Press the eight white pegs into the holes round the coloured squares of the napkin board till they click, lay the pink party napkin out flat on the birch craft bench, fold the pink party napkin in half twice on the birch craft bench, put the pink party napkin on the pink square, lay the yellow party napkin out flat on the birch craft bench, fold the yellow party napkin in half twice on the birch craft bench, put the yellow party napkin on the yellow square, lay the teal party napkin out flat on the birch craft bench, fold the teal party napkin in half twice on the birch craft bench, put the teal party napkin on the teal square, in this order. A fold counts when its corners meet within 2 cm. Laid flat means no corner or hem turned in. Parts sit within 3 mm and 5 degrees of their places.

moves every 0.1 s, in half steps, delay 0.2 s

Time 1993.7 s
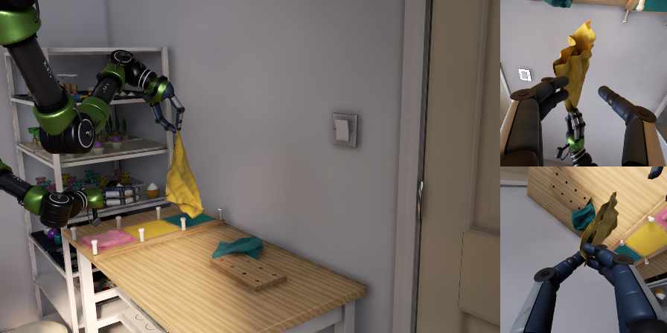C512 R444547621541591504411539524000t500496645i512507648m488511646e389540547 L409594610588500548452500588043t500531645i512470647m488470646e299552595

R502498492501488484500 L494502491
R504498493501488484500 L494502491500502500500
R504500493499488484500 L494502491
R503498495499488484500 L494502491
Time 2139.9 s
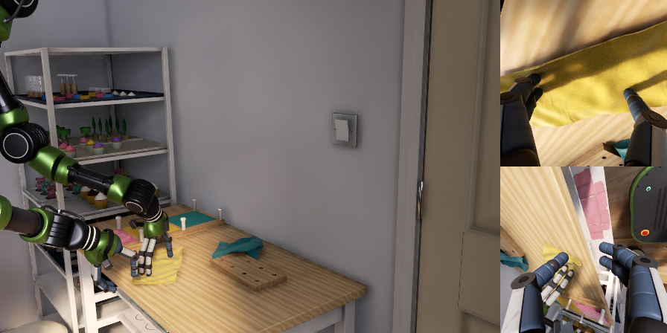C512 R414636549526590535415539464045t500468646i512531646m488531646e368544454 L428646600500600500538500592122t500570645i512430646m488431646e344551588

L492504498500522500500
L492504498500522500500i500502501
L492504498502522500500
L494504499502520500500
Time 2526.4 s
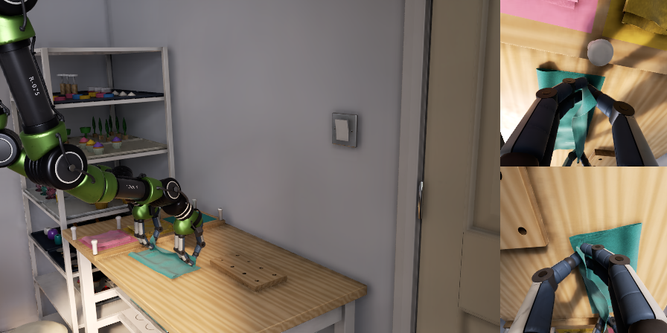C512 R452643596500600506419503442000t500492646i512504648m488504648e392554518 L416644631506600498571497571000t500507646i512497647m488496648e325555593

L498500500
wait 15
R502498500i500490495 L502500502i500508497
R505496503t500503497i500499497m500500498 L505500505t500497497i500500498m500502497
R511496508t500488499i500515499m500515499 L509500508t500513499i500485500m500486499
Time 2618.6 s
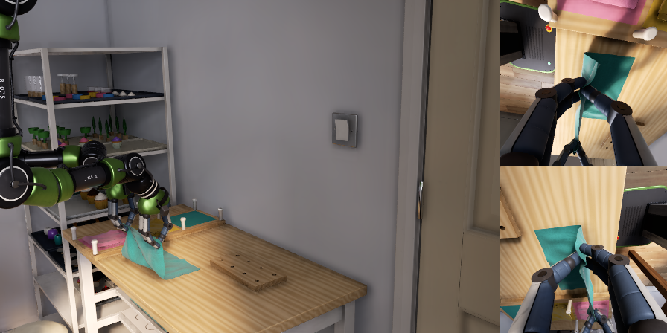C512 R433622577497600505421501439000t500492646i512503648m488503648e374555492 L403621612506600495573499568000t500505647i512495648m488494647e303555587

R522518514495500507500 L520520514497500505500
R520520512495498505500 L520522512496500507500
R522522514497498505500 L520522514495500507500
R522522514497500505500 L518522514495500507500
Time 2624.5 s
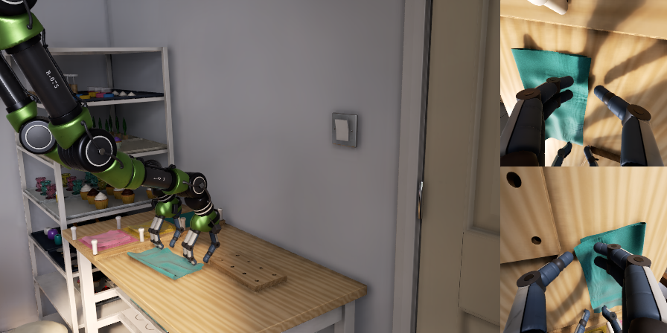C512 R459643597481598493422481441030t500476646i512523647m488523647e405547531 L428643631488598483573520565030t500524646i512477647m488477646e348548602

R489488492506500491500 L496488497
R488486489508498489500 L496484497
R486486487509498487500 L496482497
R485486485509498487500 L495482497
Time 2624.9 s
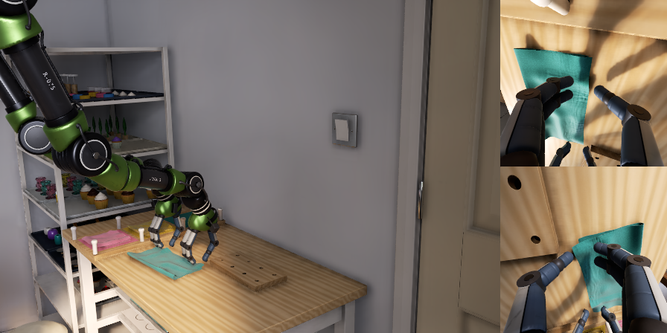C512 R458642596485599495421485440030t500476646i512523647m488523647e402549528 L428642631488598483573520565030t500524646i512477647m488477646e348548601

R483488484509498485500 L493484496502498498500
R481492484511498486500 L493486496503496496500
R478496486511496486500 L493488495505496495500
R478498486511496486500 L493488495505496495500
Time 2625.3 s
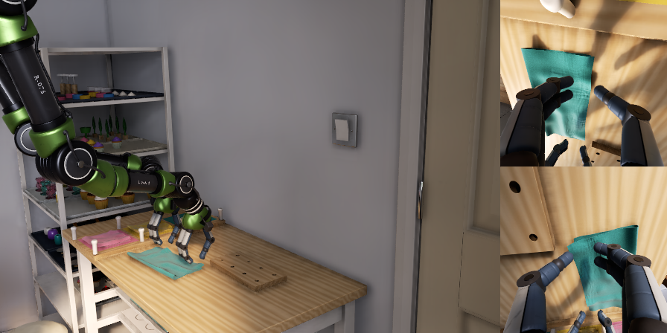C512 R456640594492600500421494439030t500476646i512523647m488523647e396552521 L428640630489598483573519565030t500524646i512477647m488477646e345549601

R480500486509496485500 L491490494
R480500486509498487500 L493488495503496496500
R481500484509498487500 L493490495505496495500
R481500484511498488500 L493490495505496495500
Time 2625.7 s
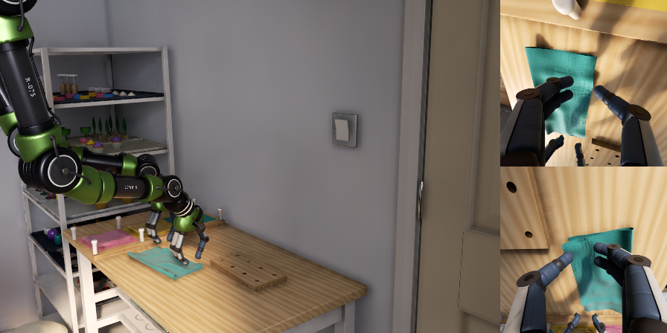C512 R453640592500600506423504437030t500476646i512523647m488523647e390554514 L427638630492599485572516568030t500524646i512477647m488477646e342551599

R481502484511496488500 L493490495505496495500
R479502484508496489500 L491490494505496495500
R481504484505498493500 L491490494503496495500
R483506484 L491490494503494495500
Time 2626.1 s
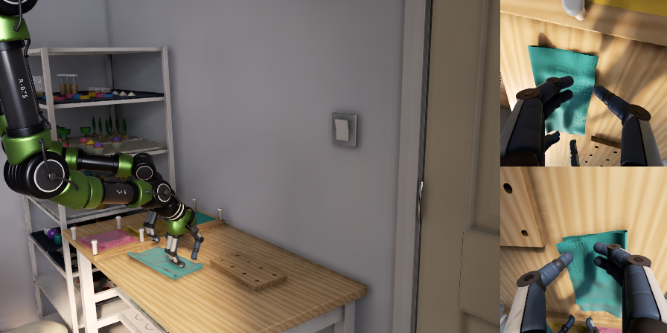C512 R450640590507599512424513436030t500476646i512523647m488523647e385556508 L426636629495599488571512570030t500524646i512477647m488477646e338552597

R485508485 L493490495503494496500
R484506487 L491492494505494497500
R484504487 L491492494
R483500484 L491494494503496496500
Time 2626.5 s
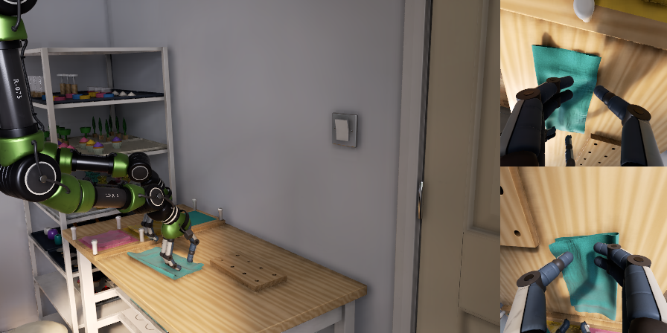C512 R448641587509599514425516436030t500476646i512523647m488523647e382556504 L425635628498599490569509572030t500524646i512477647m488477646e335553596

R483498484 L491494492503496496500
R483498484 L491494494503494496500
R484500487 L493494495
R485500491 L495496497
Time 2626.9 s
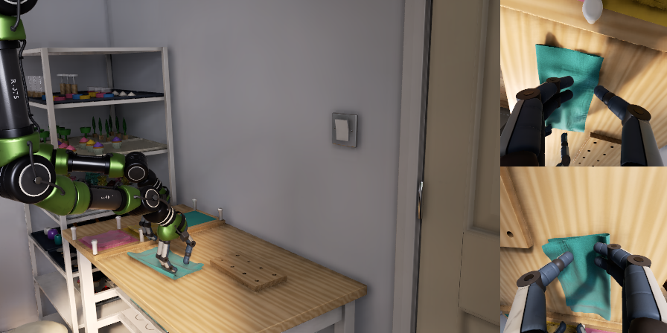C512 R445641585509599514425516436030t500476646i512523647m488523647e380556502 L423634627500600492567506574030t500524646i512477647m488477646e332554595

L495498497
hold
hold
hold
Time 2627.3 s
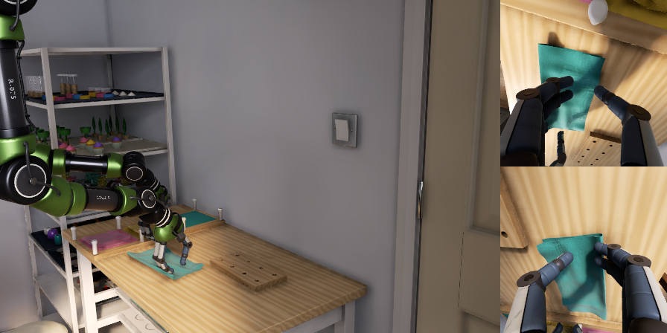C512 R443641584509599514425516436030t500476646i512523647m488523647e379556500 L423633627501600492566505575030t500524646i512477647m488477646e331554594

R498500498
R496502497
R495504497
R493506496
R493506495
R491506494
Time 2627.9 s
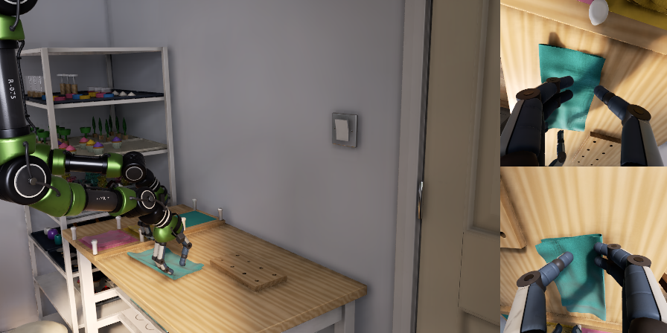C512 R443642583509599514425516436030t500476646i512523647m488523647e379556499 L423633627501600492566505575030t500524646i512477647m488477646e331554594

R491504492
R491504492
R491502492
R491502494
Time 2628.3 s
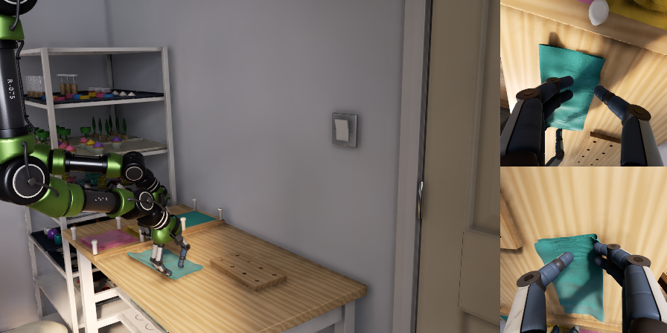C512 R442643582509599513425516436030t500476646i512523647m488523647e378556499 L423633627501600492566505575030t500524646i512477647m488477646e331554594

R491502494
R493500495
hold
hold
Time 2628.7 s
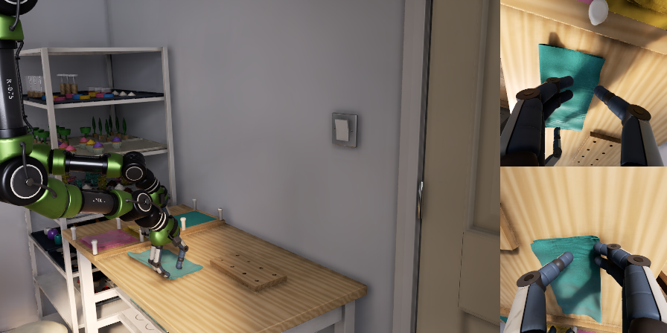C512 R440644581509599514425516436030t500476646i512523647m488523647e377556498 L423633627501600492566505575030t500524646i512477647m488477646e331554594

hold
R496498497
R493494495 L498498498500498498500
R491488494 L498496498500496498500
R491482496 L499496496
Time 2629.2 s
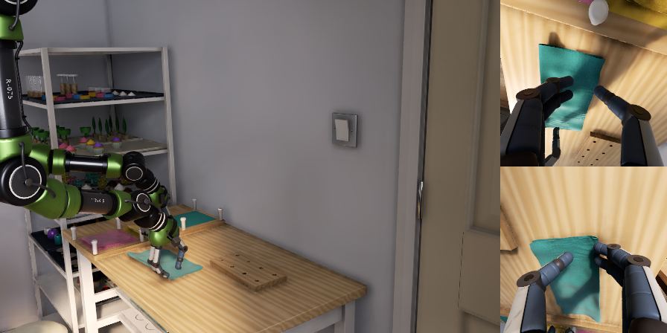C512 R440643581509599514425516436030t500476646i512523647m488523647e377556497 L423633627501600492566505575030t500524646i512477647m488477646e331554594

R493478496 L501496496500494500500
R495476497 L501496496500494500500
R496478499 L500498498500494500500
R498482500 L498498498
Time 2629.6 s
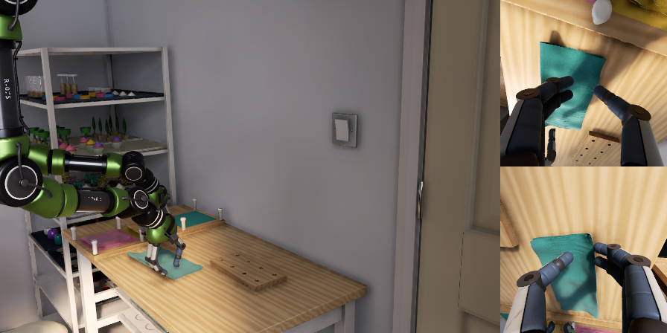C512 R439641580509599514425516436030t500476646i512523647m488523647e376556495 L423633626502600492564505577030t500524646i512477647m488477646e330554594

hold
hold
hold
hold
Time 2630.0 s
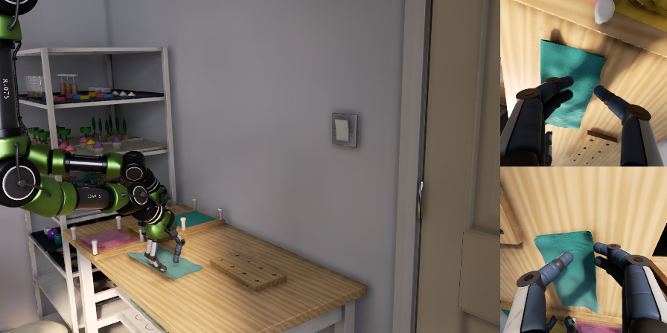C512 R439638580509599514425516436030t500476646i512523647m488523647e375556494 L423633626502600492562505578030t500524646i512477647m488477646e330554594

R492496488502502498500 L501498494502490500500t500508500i500492500m500492500
R486492477505506497500 L503498486502482500500t500517500i500483500m500483500
R480488466509508496500 L506496479502472500500t500524500i500476500m500476500
R476486458511512494500 L507496475504464501500t500527500i500472500m500472500
R473484452513512494500 L509496473504460501500t500528500i500472500m500472500
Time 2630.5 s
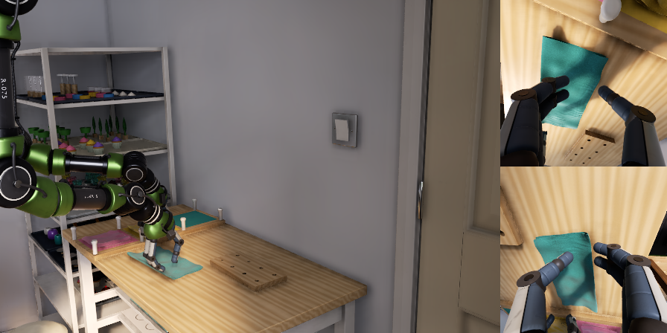C512 R438637578510598515424517438030t500476646i512523647m488523647e374555492 L423633625502600493557504582050t500534646i512467647m488467647e331554593

R473482450513512494500 L509498473504458503500t500523500i500477500m500477500
R471484451513512494500 L511498474504458503500t500515499i500485499m500485499
R469486453511512494500 L509502473504458503500
R464488454511512496500 L511502474504458501500
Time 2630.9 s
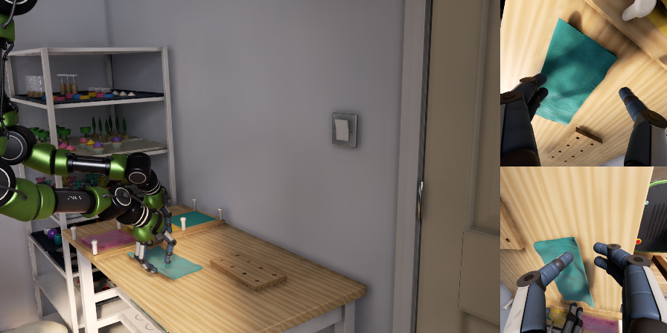C512 R434635570514597521420524445030t500476646i512523647m488523647e368554483 L425632621502600495537503593113t500566646i512436647m488436647e334553593

R460490453511512496500 L510506471504458503500
R458494453511512496500 L512506472502458502500
R456496455511510494500 L512508470502458502500
R454496456511510494500 L514510470502458502500
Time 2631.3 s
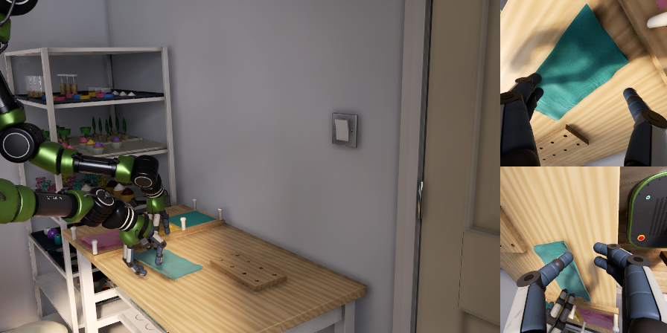C512 R428633563518595526417530452030t500476646i512523647m488523647e363550474 L427633616502600498513502599121t500570645i512432647m488432646e340552592

R451496458511508494500 L514510472502458502500
R451498458511508496500 L512512472502458502500
R453500460511508496500 L512512472502460502500
R458500465511508496500 L511510476502466502500
